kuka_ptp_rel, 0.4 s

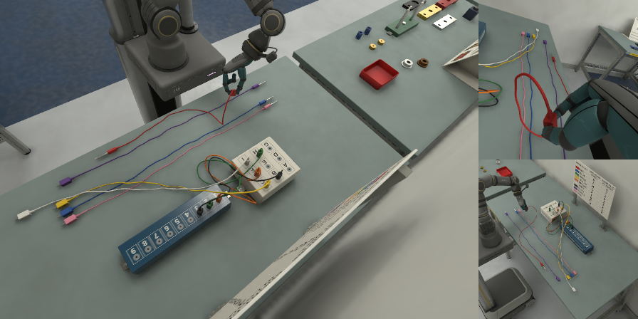R joints -83 21 -62 112 -16 77 158, 388 46 170, 32 -17 -93, -57 -82 -5, 4, tips 13 28 104, 14 51 105, 5 38 53. Torso joints 579. Base. Camera 804 -329 747, -33 36 -87, 62 78 10

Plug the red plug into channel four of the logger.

PTP_REL {A1 -5.27, A2 -6.88, A3 -10.85, A4 10.83, A5 -21.60, A6 -15.28, A7 3.73}
GRIP(0.0)
